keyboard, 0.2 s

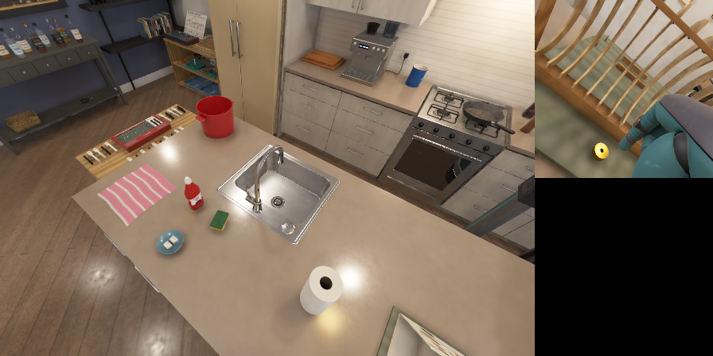R 1058 910 -196, -6 99 -8, -61 -10 -79, 19, tips 15 21 122, 15 74 123, 6 37 87, -9 31 79, -18 32 70. Base. Camera 1932, 2 76 65, 100 -2 0

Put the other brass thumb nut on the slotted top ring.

> a4 f6 s7 q2 x3 thumb -1 4 -1
